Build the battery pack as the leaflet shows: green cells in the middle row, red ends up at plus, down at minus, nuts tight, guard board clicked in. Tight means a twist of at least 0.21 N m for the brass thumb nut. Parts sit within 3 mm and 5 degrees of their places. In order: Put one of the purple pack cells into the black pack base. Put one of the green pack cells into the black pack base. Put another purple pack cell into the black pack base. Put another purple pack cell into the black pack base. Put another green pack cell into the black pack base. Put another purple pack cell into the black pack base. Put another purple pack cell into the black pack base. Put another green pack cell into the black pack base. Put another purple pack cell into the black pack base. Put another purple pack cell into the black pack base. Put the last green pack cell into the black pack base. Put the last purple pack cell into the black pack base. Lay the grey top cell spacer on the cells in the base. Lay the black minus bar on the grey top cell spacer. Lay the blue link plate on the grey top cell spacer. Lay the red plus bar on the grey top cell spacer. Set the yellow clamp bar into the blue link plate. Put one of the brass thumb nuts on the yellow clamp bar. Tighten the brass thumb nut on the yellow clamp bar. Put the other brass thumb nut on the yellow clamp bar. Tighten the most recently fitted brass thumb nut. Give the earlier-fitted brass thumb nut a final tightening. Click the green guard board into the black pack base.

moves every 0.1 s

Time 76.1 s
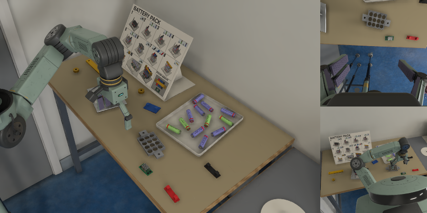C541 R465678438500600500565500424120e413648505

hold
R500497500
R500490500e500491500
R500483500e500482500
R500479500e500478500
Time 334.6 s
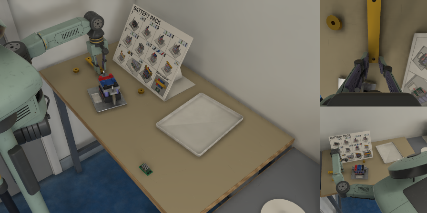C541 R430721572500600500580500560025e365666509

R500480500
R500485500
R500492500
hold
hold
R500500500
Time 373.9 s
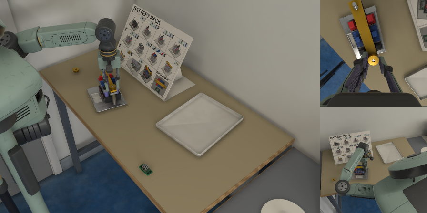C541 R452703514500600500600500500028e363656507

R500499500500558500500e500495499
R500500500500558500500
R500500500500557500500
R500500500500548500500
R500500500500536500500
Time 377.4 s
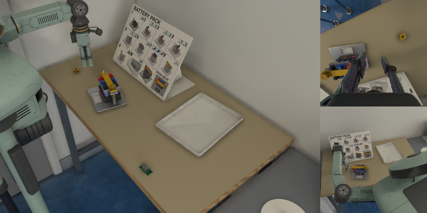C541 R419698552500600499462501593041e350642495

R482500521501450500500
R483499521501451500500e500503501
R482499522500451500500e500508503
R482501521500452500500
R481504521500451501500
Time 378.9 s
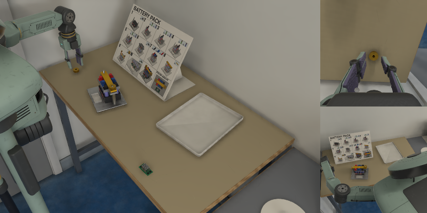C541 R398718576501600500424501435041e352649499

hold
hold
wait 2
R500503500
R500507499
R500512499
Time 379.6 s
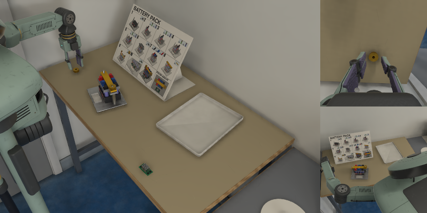C541 R398720576501600500424501435041e352649499

R500514499
R500513499500500501500
R500509500
R501505500
hold
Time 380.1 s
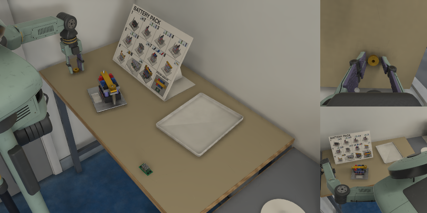C541 R399725576500600500424500435041e352652499

hold
R499500500500500500460
hold
R500500500
hold
hold
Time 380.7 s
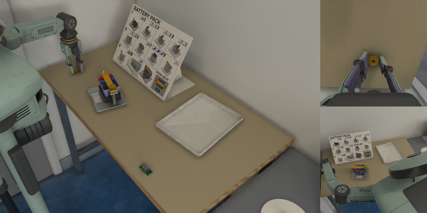C541 R398725576500600500424500435028e352652499

hold
R500499500
R500494500
R500488500
R500482500
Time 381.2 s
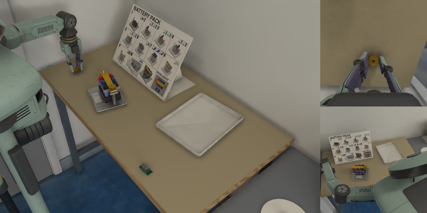C541 R399723576500600500424500435028e352650499

R501478500
R501480500
R500485500
R500492500
hold
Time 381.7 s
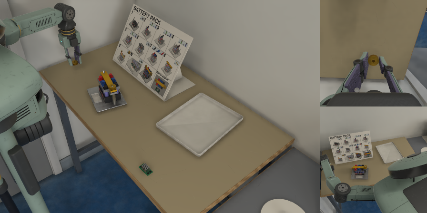C541 R399714576500600500424500435028e353646498

hold
R501496500
R502491498500498500500
R508478492500493500500
R516467484500488500500e500483493
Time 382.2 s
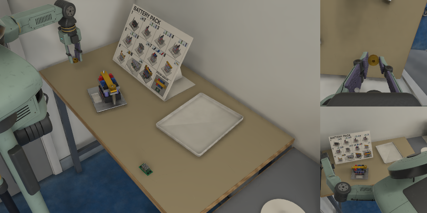C541 R401708574500600500429500430028e353644497

R529463474500480500500e500487495
R539466467499474500500e500496498
R543477462499470500500e502499501
R545488460499468499500e503502503
R545497461499468499500e507497503
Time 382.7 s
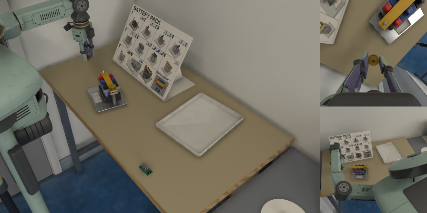C541 R422695555500600501472501404028e353640496

R545501463499469499500e513492504
R540502467499473500500e513499507
R531501474499479500500e510505508
R519501485499487499500e507504506
R510503493499494499500
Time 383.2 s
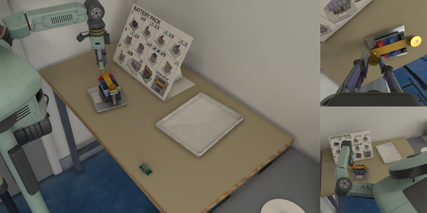C541 R438696542500600500509500400028e359639499

R504505498500498500500
R501506500
R500504500500500500500
hold
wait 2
R500500501
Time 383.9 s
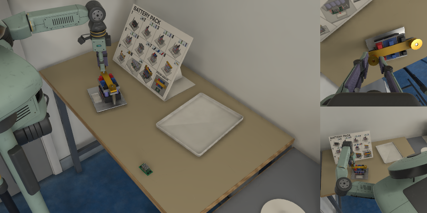C541 R439698542500600500510500400028e359640500

R500501501
R501503501
R501505500
R500506500
R500506500
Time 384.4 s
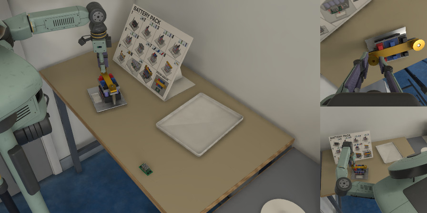C541 R439700542500600500510500400028e359641500

R500504500
R500503500
hold
hold
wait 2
R500501500500502501500
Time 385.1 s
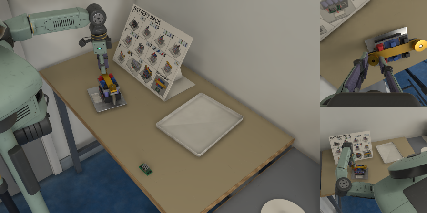C541 R439701542500600500510500400028e359641500

R500502500500514501500
R500501500500528500500
R499500500500542499500
R499500500500553500500
R499500500500559500500
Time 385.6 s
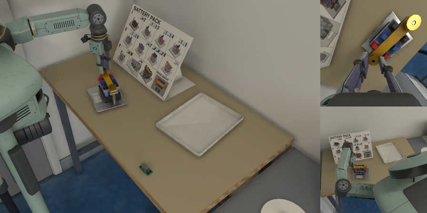C541 R439702542500600500452500412028e359645502

R499500501500558500500e499517505
R500500501500559500500
R500500501500561500500
R500500501500559500500
R500500501500559500500
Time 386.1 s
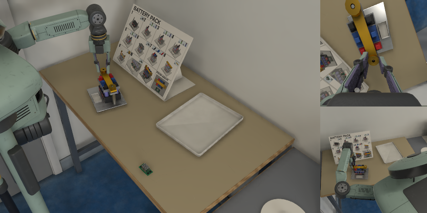C541 R439702542500600500400500502028e358653504

R500500502500559500500
R501500502500559500500
R501500501500560500500e501497500
R501500501500560500500
R501500501500559500500
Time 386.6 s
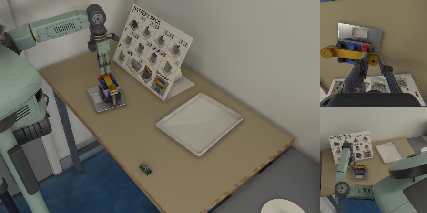C541 R439702542499600500456500590028e358655504

R502500501500560500500e501504501
R502500500500560500500e501494499
R502500500499560500500
R501500500499560500500
R501500500499560499500e501502501
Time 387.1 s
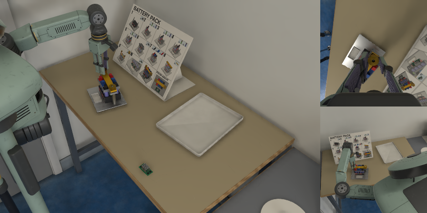C541 R439702543499600500569501573028e359656505

R502500499499559499500e499493498
R502500499500560500500
R501500499500560500500
R501500499499560500500e500505501
R501500499499561500500e500495499
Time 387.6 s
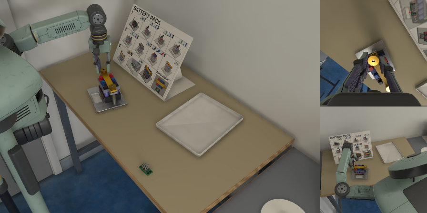C541 R439702543500600500598501482028e359656505

R501500499499557500500
R501500499500549500500
R501501499500536500514
R500501499500521500510
R500500500
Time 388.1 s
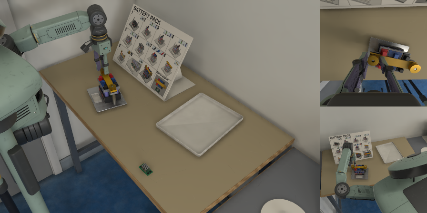C541 R439702542500600500558501418038e359657505

hold
R500500500500497500500
R500500500500484500500
R500500500500469500500
R500500501500455500500
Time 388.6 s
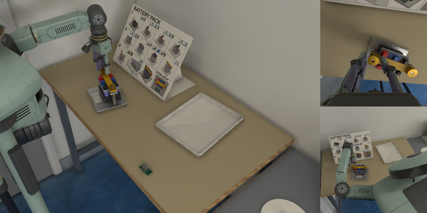C541 R439702542499600500575501433038e359656505

R500500500500445500500e500487497
R500501500500442500500
R500501500500440500500
R500500500500440500500
R500500501501440500500
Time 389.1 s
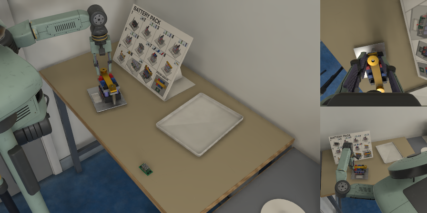C541 R439702542499600500595501532038e359650503

R500500501501440500500
R500500500500441500500
R500500500500442499500
R499500500500441500500
R499500500501441500500e499496498
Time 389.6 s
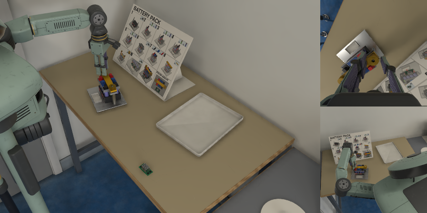C541 R439703543500600500514501599038e359642501

R500499500501441500500
R500500500500440500500e498500499
R499499500500440500500e499503501
R499500500500440500500
R500500499500441500500e498503500
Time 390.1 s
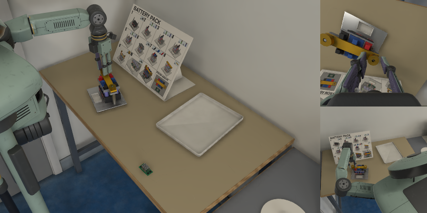C541 R439702543500600500418500558038e359642501

R500500499501440500500
R500501500500441500500e500502501
R500499500500441500500e500503501
R500500500500440500500
R500500500500440500500e500501500
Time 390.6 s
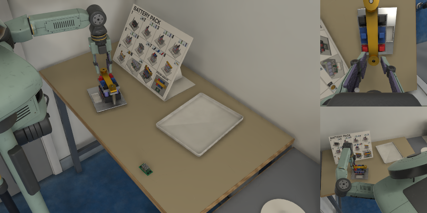C541 R439702542500600500417500444038e359642501

R500500500500441500500e499503501
R500501500500440500500
R500500500500443500500
R500499499501450500500
R500499499500461500500
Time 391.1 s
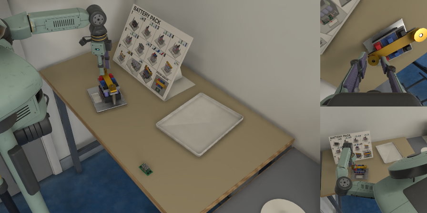C541 R439702542500600500495500400038e360638499

R500500500500476500500
hold
hold
hold
hold
R500500500500500500462
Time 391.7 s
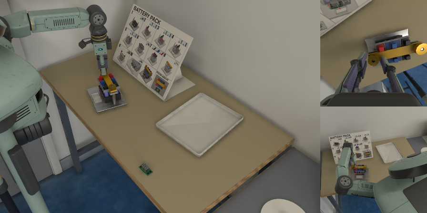C541 R439702542500600500516500401038e360636498

hold
hold
hold
hold
hold
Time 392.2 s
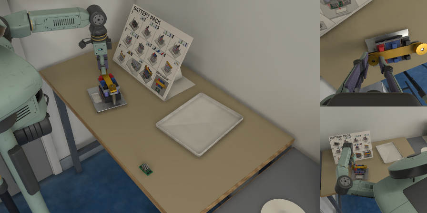C541 R439702542500600500517500401028e360636498

R500500500500503500500
R500500500500515500500
R500500500500529500500
R500500500500544500500e496516505
R500500500500554500500
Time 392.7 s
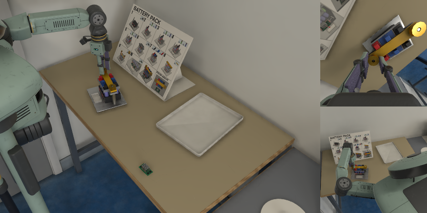C541 R439702542500600500466500406028e359639500

R499500500500558500500
R499500500500559500500
R500500501499560500500
R500500501500560501500
R500500501500559500500
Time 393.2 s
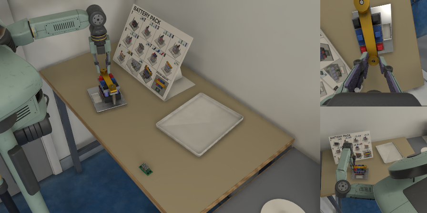C541 R439702542500600500401500487028e358648502

R500500501500559500500
R500500501500558500500
R501500501500559500500
R501500501500560500500e503514505
R501500501500559500500
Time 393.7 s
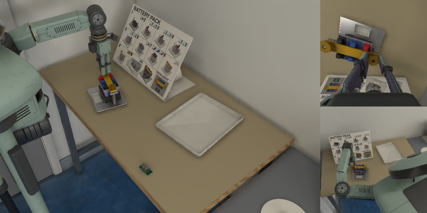C541 R439702542500600500443500582028e358654504

R501500501500559500500
R501500501500559500500e500495499
R501500501500559500500
R501500500500560500500
R501500500499560500500
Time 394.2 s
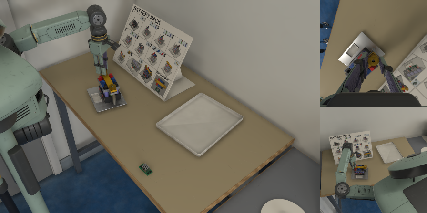C541 R439703542499600500547500588028e359656505

R501500500499560500500e500495499
R501500500500560500500
R501500500500560500500
R501500500499560500500
R501500500499560500500e501493499
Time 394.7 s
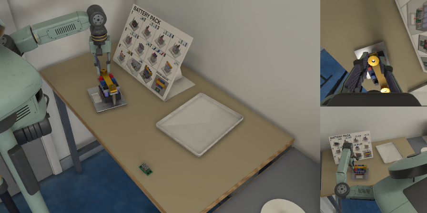C541 R439703542500600500600500497028e359658505

R501500500500559500500
R500500500500557500500
R500500500500550500500
R501500500500539500515
R501500500500522500510
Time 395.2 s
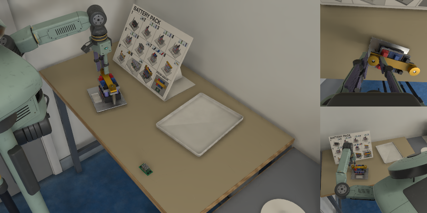C541 R439703542499600500562500421033e359658505

hold
R499500500500501500500
R499500500500497500500
R500500500500485500500
R500500500500470500500
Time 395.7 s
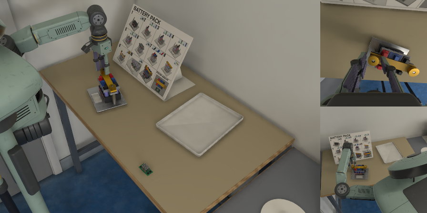C541 R439703542499600500576500435038e359657505

R500500500500455500500e499488497
R500499500500445500500
R500499500500441500500
R500499501501440500500
R500500501501440500500
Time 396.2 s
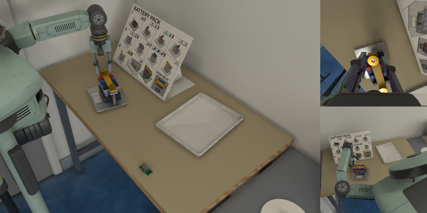C541 R439702543499600500597501524038e359652504

R500500500500441500500
R500500500500440500500
R500500500500442500500
R499500500501441500500
R499500500501441499500
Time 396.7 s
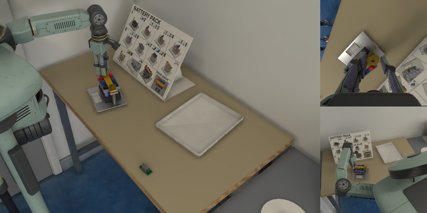C541 R439703543499600500523500597038e359645502

R499499500500441500500
R500499500500440500500e501498500
R501500500500440500500
R500501500500441500500e498505501
R499500500501441500500e498503500
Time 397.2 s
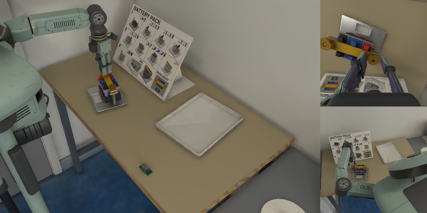C541 R439702543500600500424500565038e359642501

R500500500501440500500e498500499
R500500500500440500500e499501500
R500500499500441500500
R500500499500440500500e500502501
R500499500500441500500e500503501
